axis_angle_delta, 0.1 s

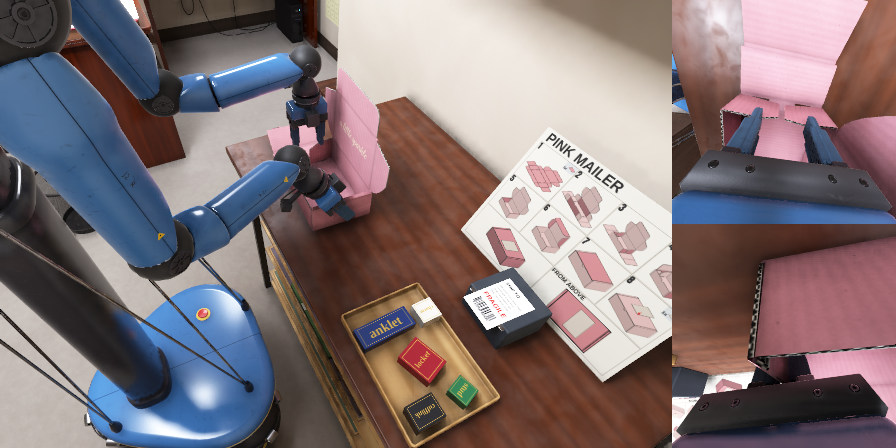R 504 -59 35, 56 -8 -82, 3 100 -7, 16. L 503 173 82, 1 0 -100, 100 -3 1, 59. Base. Camera 172 -641 764, 30 58 -76, 90 -43 3

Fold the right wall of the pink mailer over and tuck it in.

right position: 0.1 -0.5 -2.0; rotation: -0.08 0.97 -0.25 0.6; gripper: 1.1
left position: -0.2 0.2 -1.2; rotation: 0.24 0.97 0.04 0.9; gripper: 6.0
base: 0.0 0.0 0.0
